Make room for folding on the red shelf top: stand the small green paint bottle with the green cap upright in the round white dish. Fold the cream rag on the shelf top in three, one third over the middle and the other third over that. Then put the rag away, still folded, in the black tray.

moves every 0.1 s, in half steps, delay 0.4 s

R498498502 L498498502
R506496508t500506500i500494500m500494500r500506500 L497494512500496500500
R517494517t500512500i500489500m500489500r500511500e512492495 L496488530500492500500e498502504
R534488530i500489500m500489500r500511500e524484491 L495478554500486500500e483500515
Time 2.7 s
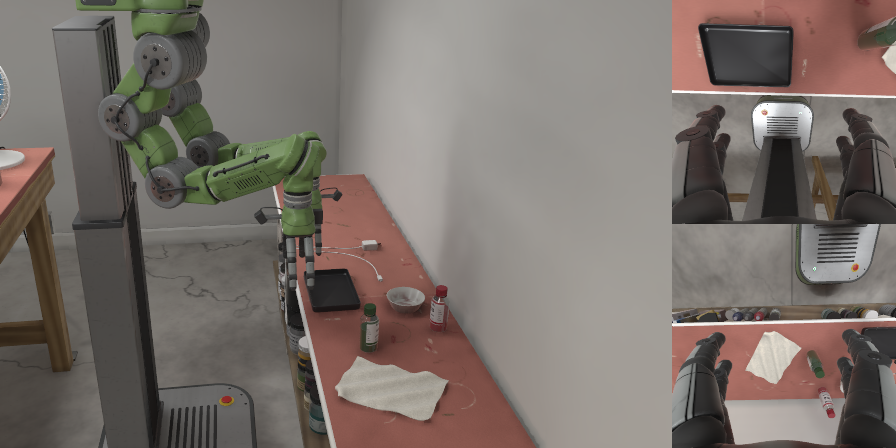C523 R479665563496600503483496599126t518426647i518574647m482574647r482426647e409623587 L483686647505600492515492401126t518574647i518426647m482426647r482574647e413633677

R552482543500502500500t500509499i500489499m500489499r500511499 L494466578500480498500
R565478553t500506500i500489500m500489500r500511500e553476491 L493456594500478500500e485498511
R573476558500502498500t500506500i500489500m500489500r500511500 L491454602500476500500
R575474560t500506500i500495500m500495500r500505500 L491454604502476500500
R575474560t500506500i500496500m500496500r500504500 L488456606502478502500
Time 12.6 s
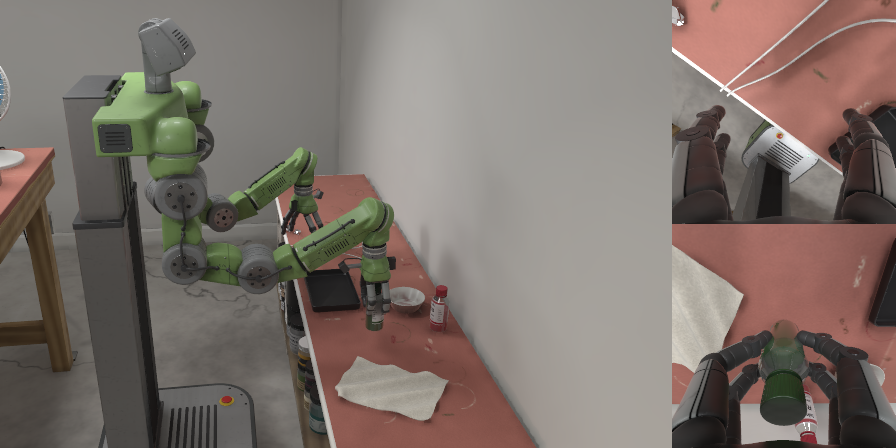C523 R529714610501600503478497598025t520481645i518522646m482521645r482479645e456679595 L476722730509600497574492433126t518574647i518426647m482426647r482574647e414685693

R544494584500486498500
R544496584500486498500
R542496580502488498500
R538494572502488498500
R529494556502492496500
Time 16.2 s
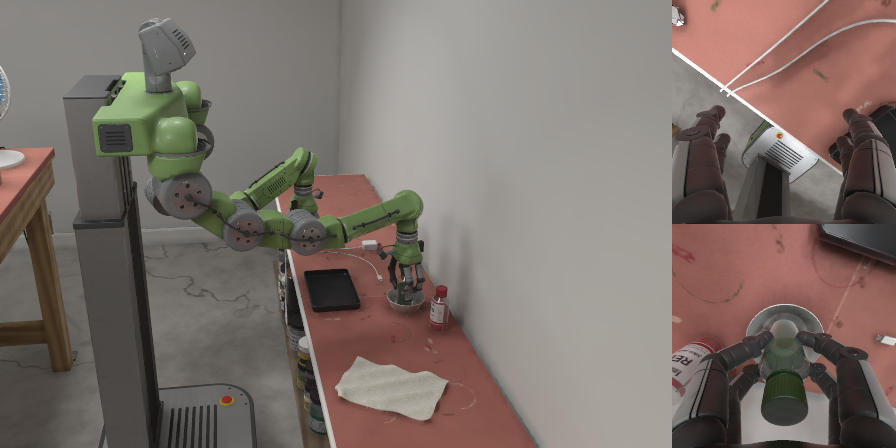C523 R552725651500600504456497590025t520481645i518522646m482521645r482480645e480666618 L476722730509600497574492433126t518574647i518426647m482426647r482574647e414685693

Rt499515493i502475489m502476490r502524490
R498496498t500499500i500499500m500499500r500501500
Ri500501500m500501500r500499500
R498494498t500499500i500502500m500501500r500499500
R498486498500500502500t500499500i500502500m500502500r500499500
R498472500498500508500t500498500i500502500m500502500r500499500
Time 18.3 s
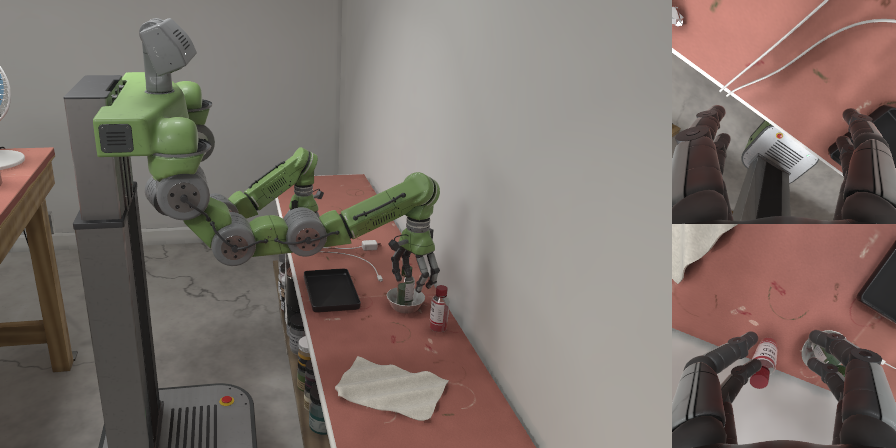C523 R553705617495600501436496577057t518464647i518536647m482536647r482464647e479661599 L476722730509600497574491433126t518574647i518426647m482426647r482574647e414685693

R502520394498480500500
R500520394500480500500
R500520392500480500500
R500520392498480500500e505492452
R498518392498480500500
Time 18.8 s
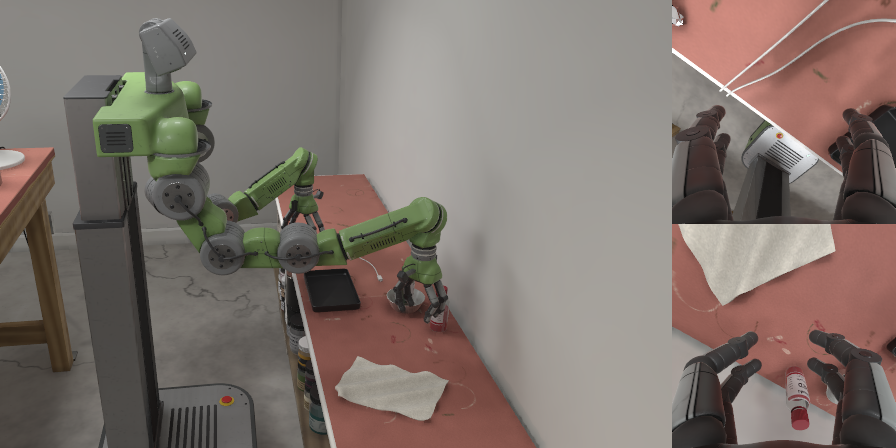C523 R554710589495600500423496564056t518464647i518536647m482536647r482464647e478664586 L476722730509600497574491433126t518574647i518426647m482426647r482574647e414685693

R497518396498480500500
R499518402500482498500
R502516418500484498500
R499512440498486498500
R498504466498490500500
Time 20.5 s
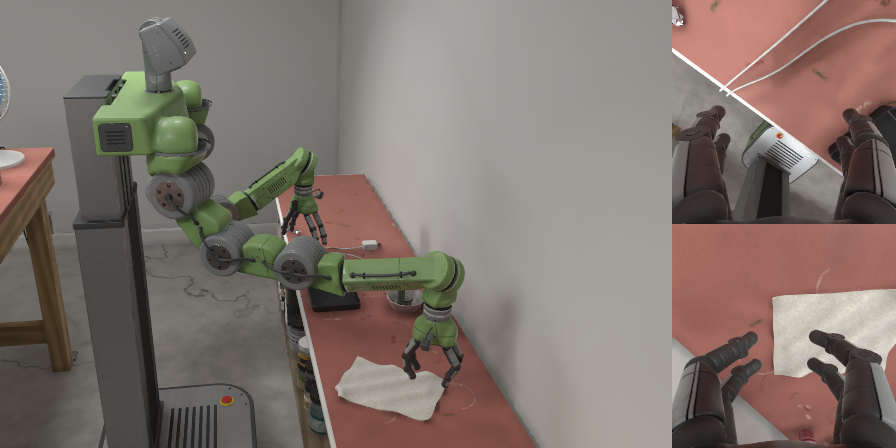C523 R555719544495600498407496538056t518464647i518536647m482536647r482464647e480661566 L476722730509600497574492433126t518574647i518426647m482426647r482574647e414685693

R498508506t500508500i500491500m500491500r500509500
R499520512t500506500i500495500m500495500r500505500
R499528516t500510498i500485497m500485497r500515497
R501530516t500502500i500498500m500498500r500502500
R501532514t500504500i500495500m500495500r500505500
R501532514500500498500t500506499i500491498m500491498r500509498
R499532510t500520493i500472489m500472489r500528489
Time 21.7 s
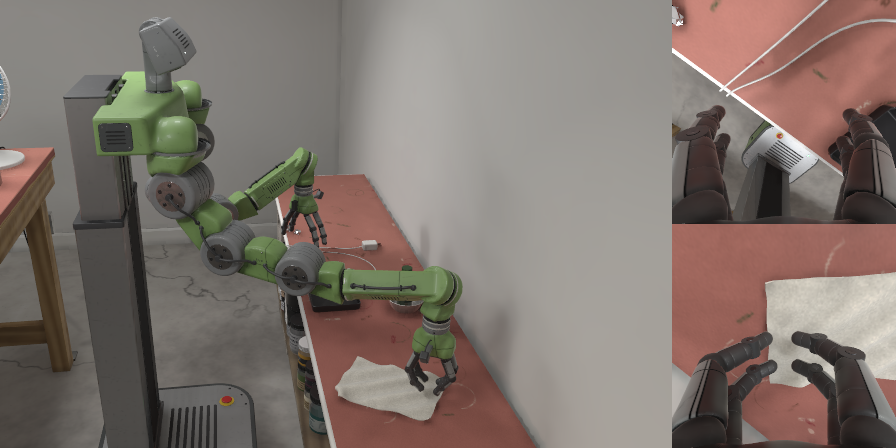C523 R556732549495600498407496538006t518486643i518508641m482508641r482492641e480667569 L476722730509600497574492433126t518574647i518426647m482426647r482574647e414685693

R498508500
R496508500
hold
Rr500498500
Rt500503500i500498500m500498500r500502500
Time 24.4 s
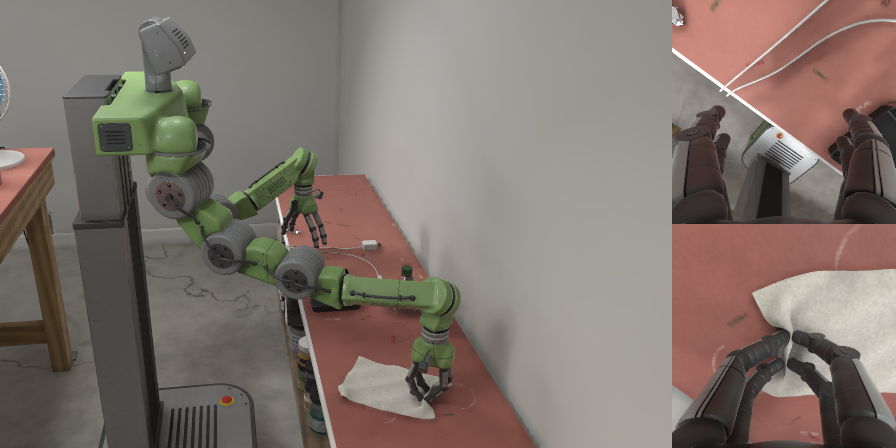C523 R555736550495600498407496538002t518499648i518516647m482511648r482493648e479669570 L476722730509600497574492433126t518574647i518426647m482426647r482574647e414685693

R441508525r500545462
R451532519
R467544514
R482540509
R492524504
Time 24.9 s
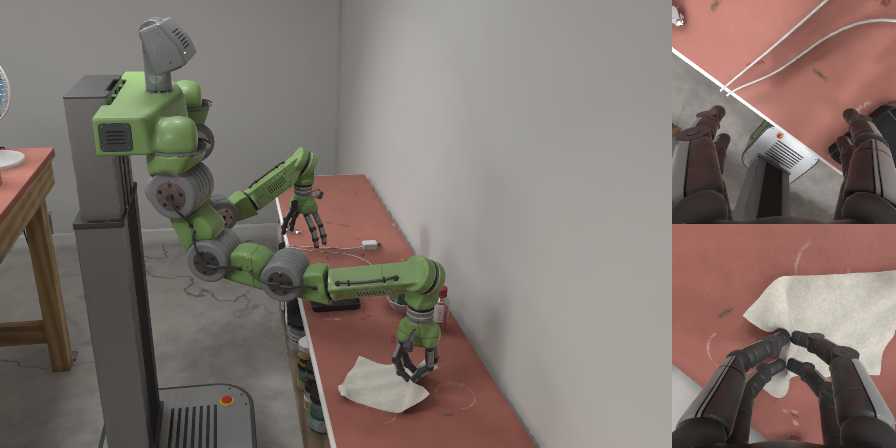C523 R545726555497600498407498538000t518500646i518515646m482509647r482494647e468674573 L476722730509600497574492433126t518574647i518426647m482426647r482574647e414685693

hold
R498500500
hold
hold
hold
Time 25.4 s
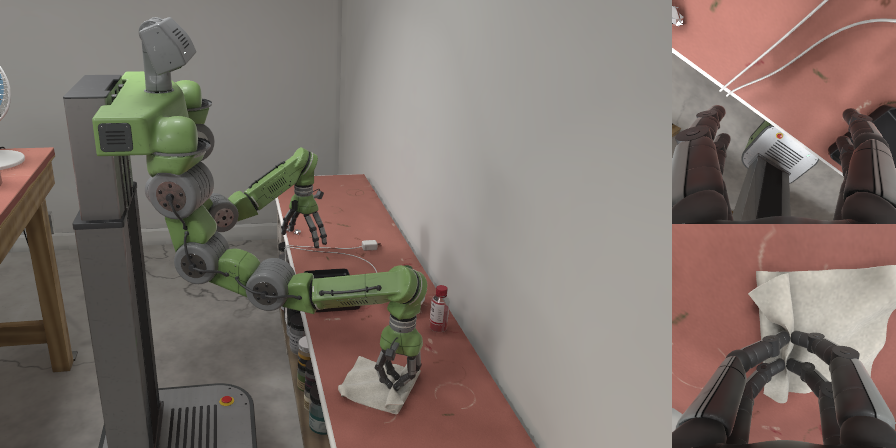C523 R539735557496600498407497538000t518500646i518514646m482509647r482494647e463680575 L476722730509600497574492433126t518574647i518426647m482426647r482574647e414685693

R498498500
hold
hold
hold
hold
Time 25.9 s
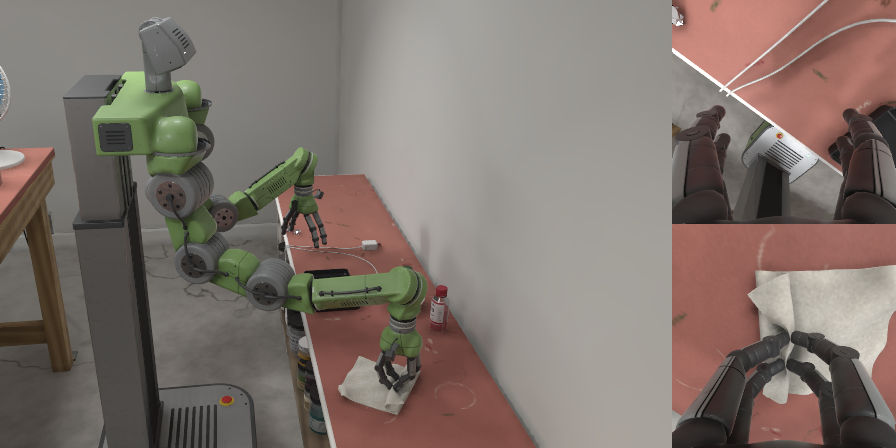C523 R539735557495600498407496538000t518500646i518515646m482509647r482494647e463680575 L476722730509600497574492433126t518574647i518426647m482426647r482574647e414685693

hold
hold
hold
hold
hold
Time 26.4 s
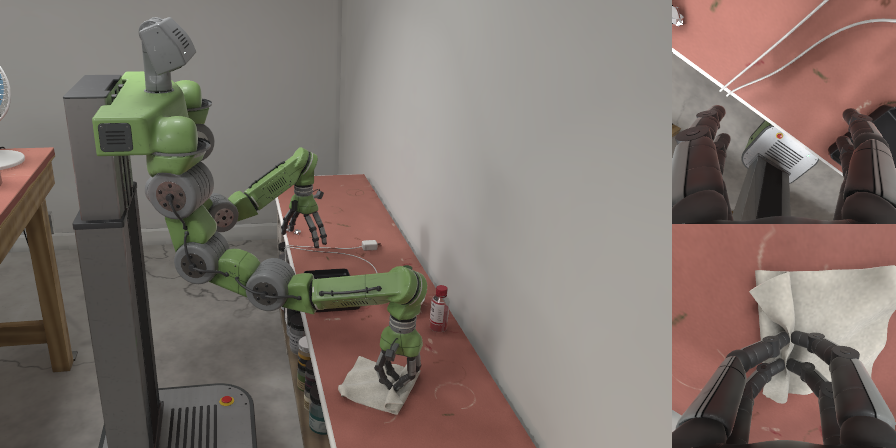C523 R539735557495600498407496538000t517500646i518515646m482509647r482494647e463680575 L476722730509600497574492433126t518574647i518426647m482426647r482574647e414685693

hold
R498496500t501530476i500455469m500456465r500543464
Rt501515488i500469483m500471481r500527480
R498494498t501488498i500496497m500500496r500497496
R498492500t501474501i500513501m500518500r500479500
R496480500t501472501i500517501m500521500r500477500
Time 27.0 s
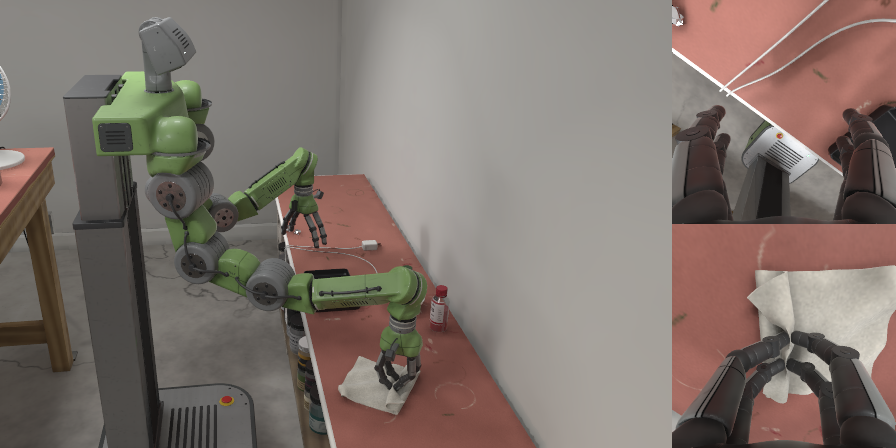C523 R539735557495600498407496538000t517500646i518515646m482509647r482494647e463680575 L476722730509600497574492433126t518574647i518426647m482426647r482574647e414685693

R492466504t501478502m500521502r500478502
R482448507t500493500i500508501m500509501r500491501
R467438510i500502500
R447448515t500503500m500499500r500501500
R429466520i500499500
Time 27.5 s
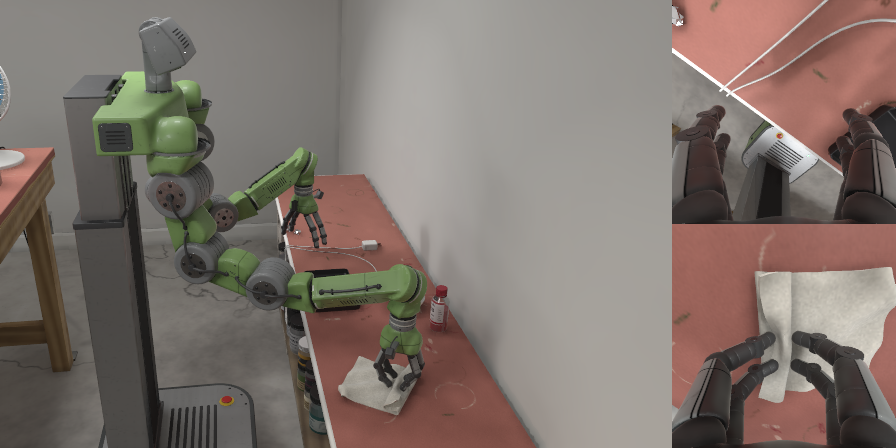C523 R538732557495600498407496538034t518474647i518524646m482524646r482476646e463678575 L476722730509600497574492433126t518574647i518426647m482426647r482574647e414685693

R421482524m500499500r500501500
R423490522
R437496515
R455498510
R476500505
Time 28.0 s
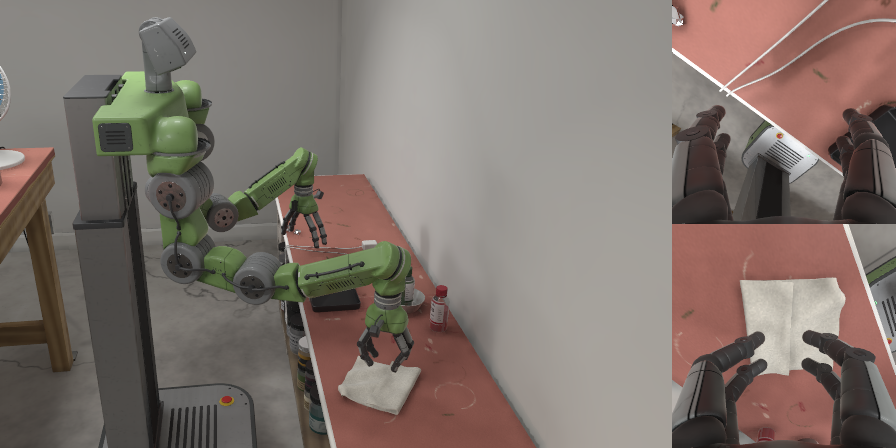C523 R526720561497600498407498538040t518472647i518528646m482529646r482471646e450677578 L476722730509600497574492433126t518574647i518426647m482426647r482574647e414685693

hold
hold
hold
R498498500
hold
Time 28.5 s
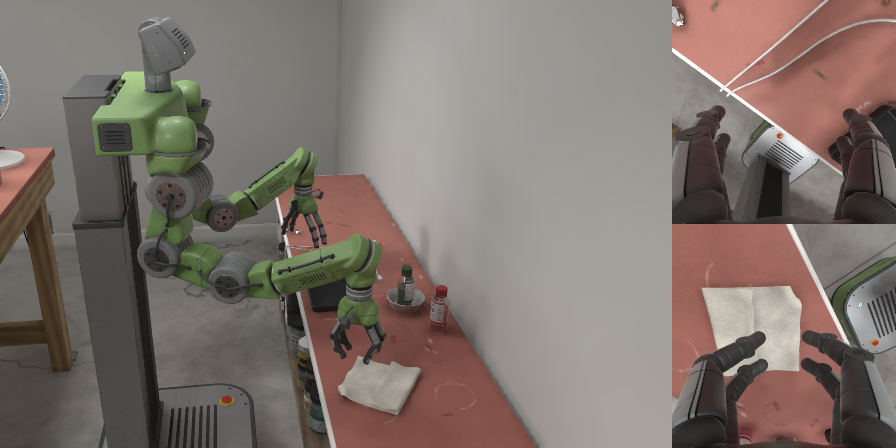C523 R514719564496600498407497538040t518472647i518528646m482528647r482472647e441678580 L476722730509600497574492433126t518574647i518426647m482426647r482574647e414685693

R498506502t500501500i500499500m500499500r500501500
R496522508t500509498i500488497m500488497r500513497
R495542512t500502500i500498500m500498500r500502500
R497560516t500506498i500492498m500492498r500508498
R497564514t500498501i500502501m500502501r500497501
R498556508
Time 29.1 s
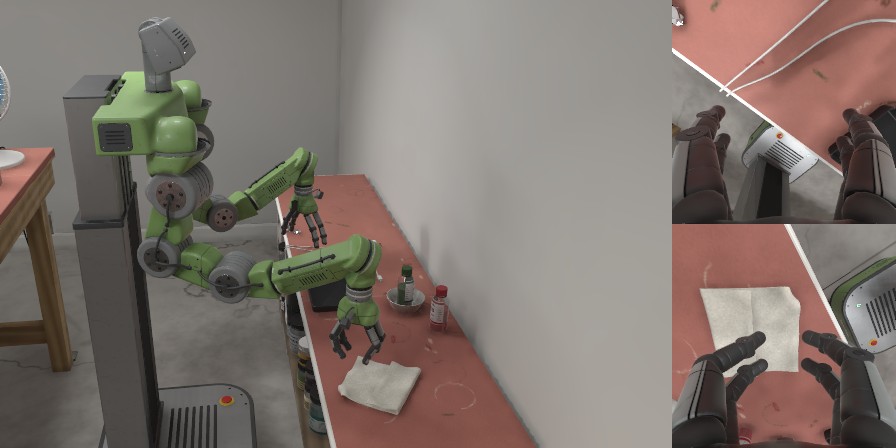C523 R514721564495600498407496538039t518473647i518528646m482528647r482472647e441679580 L476722730509600497574492433126t518574647i518426647m482426647r482574647e414685693

R498540502
R498528500i500502501
R498516500
hold
hold
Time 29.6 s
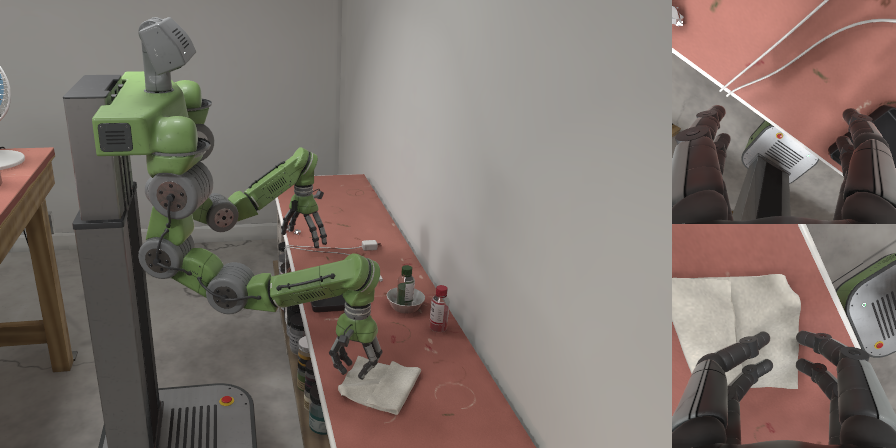C523 R514735567495600498407496538030t518476646i518523646m482523646r482477646e439688581 L476722730509600497574492433126t518574647i518426647m482426647r482574647e414685693

Rr500499501
hold
Rt500504500i500495500m500496500r500503501
R498504500r500504500
R498506500t500504500
R496506500t500504500i500495500m500496500r500505500
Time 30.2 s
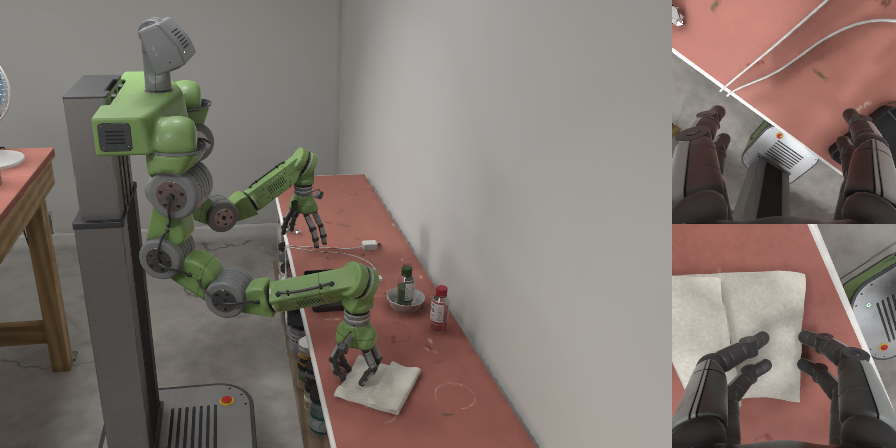C523 R514738567496600498407497538031t518477646i518524646m482524646r482477646e439689581 L476722730509600497574492433126t518574647i518426647m482426647r482574647e414685693

Rt500504500i500495500m500496500
Rt500504500i500495500
Rt500504500i500495500m500496500r500504500
Rt500504500i500495500m500496500r500504500
Rt500504500i500495500
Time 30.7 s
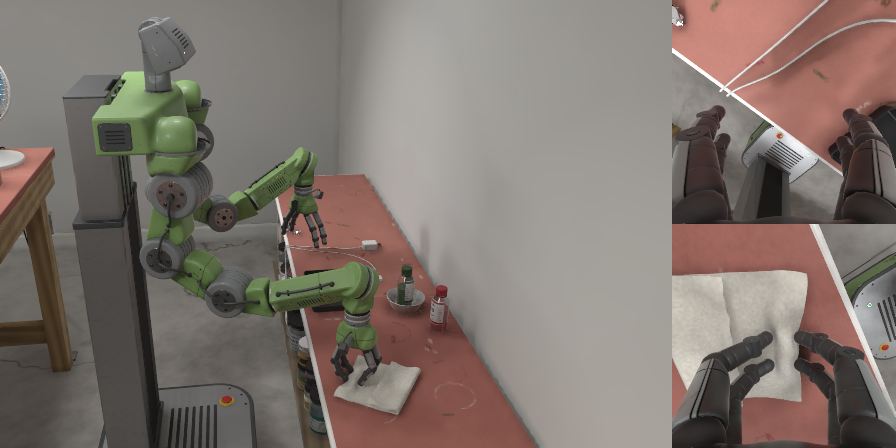C523 R514738567496600498407497538020t518482646i518517647m482518646r482481646e439689581 L476722730509600497574492433126t518574647i518426647m482426647r482574647e414685693

Rt500504501i500495500m500496501r500504501
Rt500504501i500495500m500496501r500504501
Rt500504500i500495500m500496500
Rt500505500i500495500m500494500r500505500
Rt500506500i500494500m500494500r500505500
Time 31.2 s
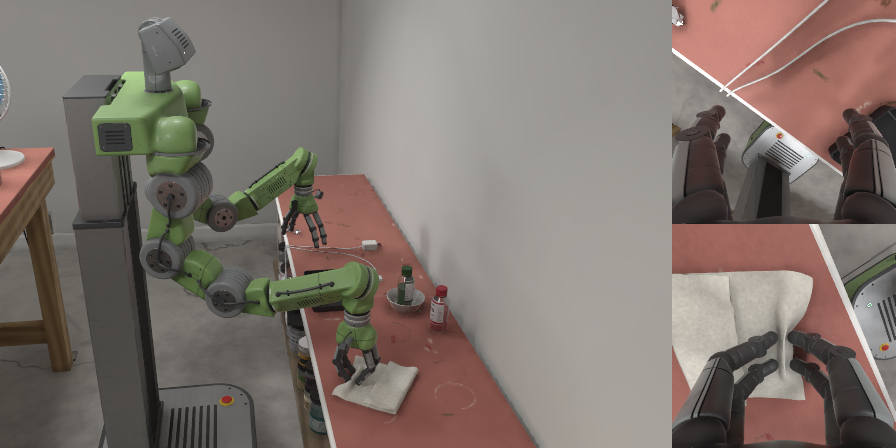C523 R514738567496600498407497538007t518487646i518511647m482513646r482486646e439689581 L476722730509600497574492433126t518574647i518426647m482426647r482574647e414685693

Rt500501500i500494500r500505500
Ri500495499m500494500r500506500
Ri500497498m500492499r500507499
Rt500505498i500494497m500495498r500505498
Rt500519491i500475486m500476486r500524487
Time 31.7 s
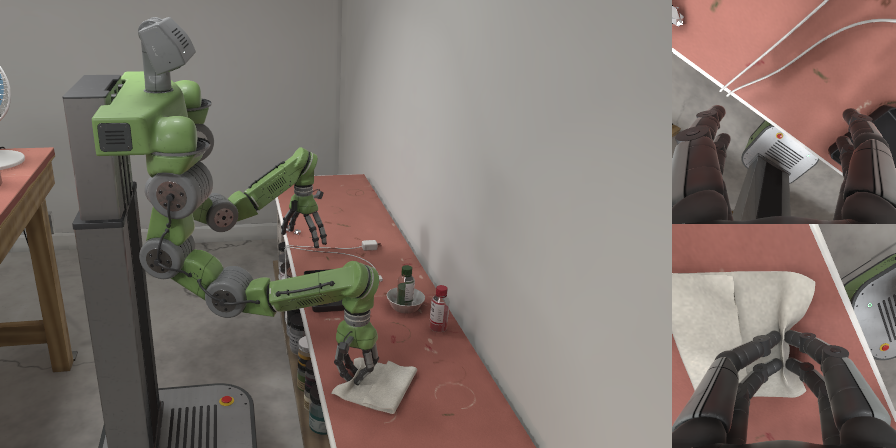C523 R514737567496600498407498538002t518489648i518507648m482508648r482490648e439689581 L476722730509600497574491433126t518574647i518426647m482426647r482574647e414685693

Rt500530482i500460471m500461470r500540472
R496506500t500536475i500452459m500454459r500547461
R498492498m500454461r500547462
R504474496i500453460
R510454493r500546463
R519444489t500535476
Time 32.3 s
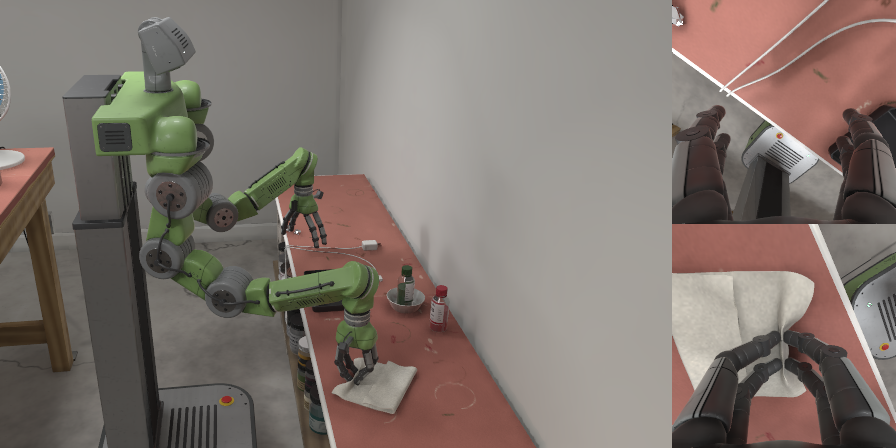C523 R514737567496600498407497538000t518490647i518506647m482506647r482491647e439689581 L476722730509600497574492433126t518574647i518426647m482426647r482574647e414685693

R533450484
R545462478
R553482477
R553502477
R547524478
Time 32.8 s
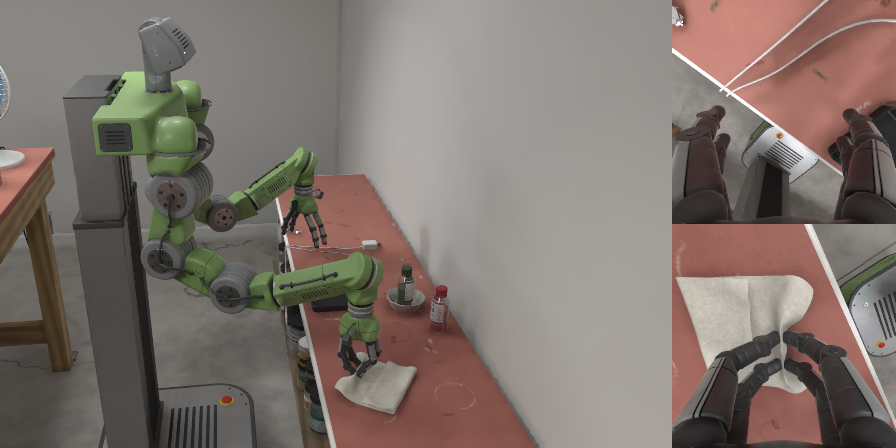C523 R517728565496600498407497538000t519490647i518505647m482506647r482491647e444683580 L476722730509600497574492433126t518574647i518426647m482426647r482574647e414685693

R537536482
R522540491
R510532497
R502518500
R498504500
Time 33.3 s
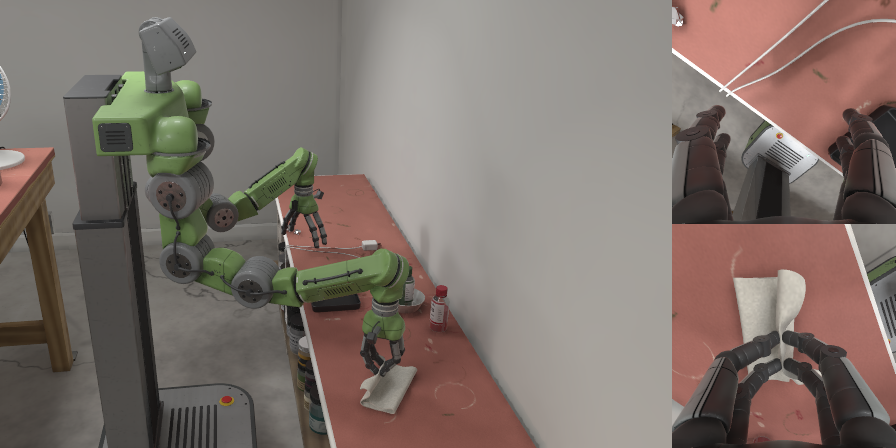C523 R530729559494600499408495538000t519490647i518505647m482506647r482491647e457680576 L476722730509600497574492433126t518574647i518426647m482426647r482574647e414685693

hold
hold
hold
hold
hold
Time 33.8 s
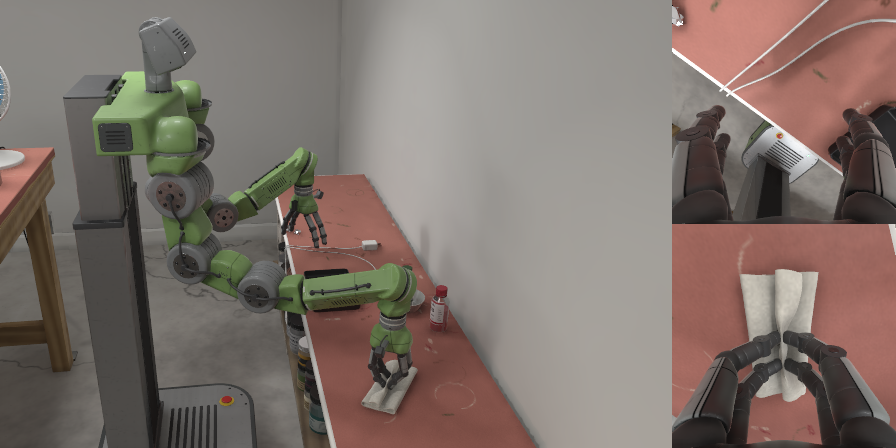C523 R533734558495600498407496538000t519490647i518505647m482506647r482491647e458682576 L476722730509600497574492433126t518574647i518426647m482426647r482574647e414685693

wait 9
R500498500t500530481i500459468m500460469r500541470
R500496500t500511492i500483488m500484488r500518488
R500494500t500489499i500513499m500512499r500490499
R498492500t500482500i500522500m500521500r500481500
R498482498t500480501i500526500m500524500r500478501
R496470494t500487501i500518501m500517501r500484501
R497452486t500497500i500507500m500506500r500494500
R495442482i500500501
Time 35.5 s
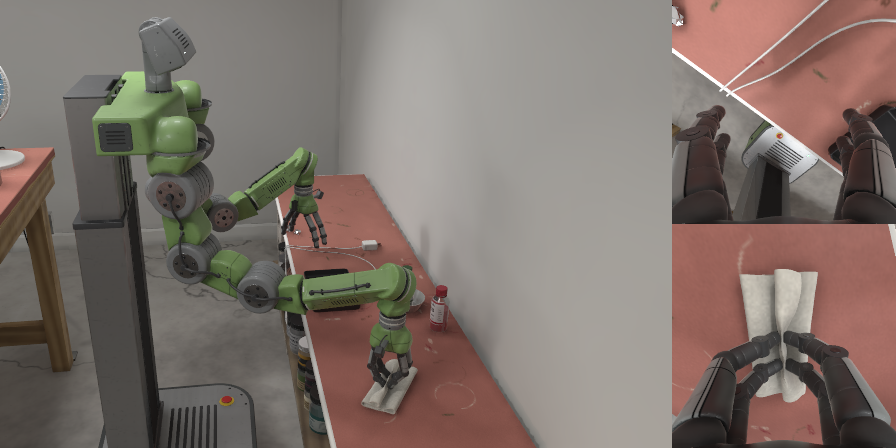C523 R533734558495600498407496538005t518487645i518508645m482509645r482489645e458682576 L476722730509600497574492433126t518574647i518426647m482426647r482574647e414685693

R495446484r500501500
R495462490i500499500
R496480496
hold
R498498500
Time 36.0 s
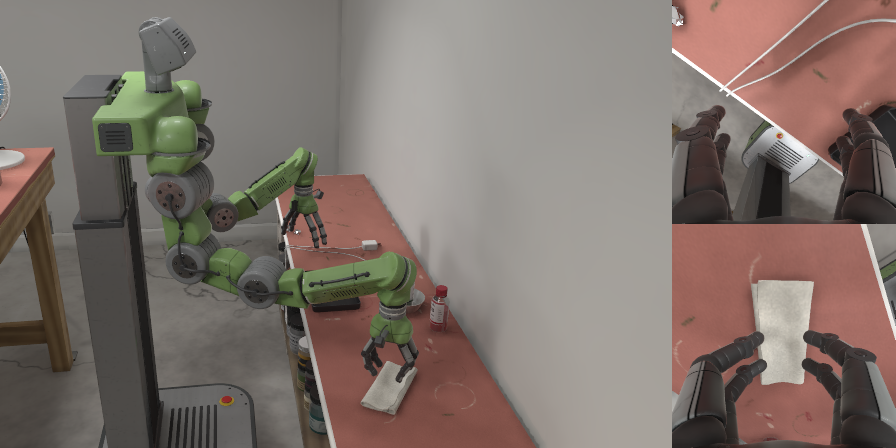C523 R532723555496600498407497538042t518471646i518529647m482529646r482471646e459676574 L476722730509600497574492433126t518574647i518426647m482426647r482574647e414685693

hold
R498500500t500502500i500498500m500498500r500502500
R502514506500502500500t500503499i500495499m500495499r500505499
R505530510500504500500t500511497i500484496m500484496r500515496
R507550514t500502500i500497500m500497500r500503500
R507560514500504500500t500508498i500489497m500489497r500511497
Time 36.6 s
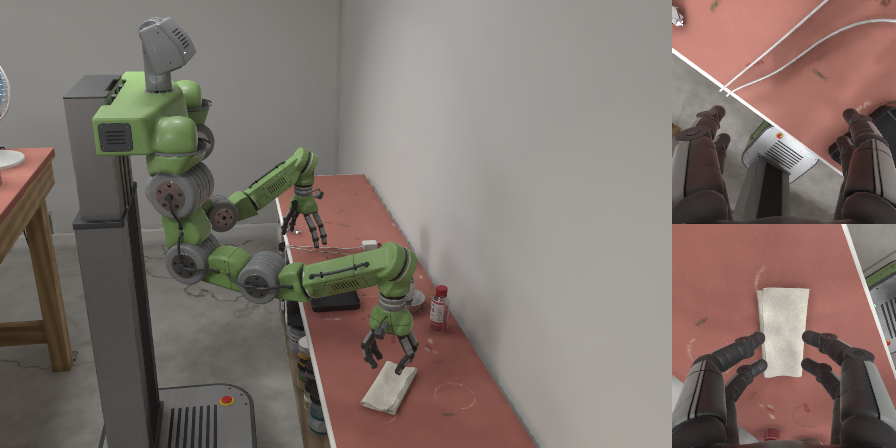C523 R532720554495600498407496538040t518472646i518528646m482528646r482471646e459675574 L476722730509600497574492433126t518574647i518426647m482426647r482574647e414685693

R503558510t500495502i500508502m500508502r500493502
R502546506500502498500r500494502
R500532504500502498500
R498522502i500504501m500504501
hold
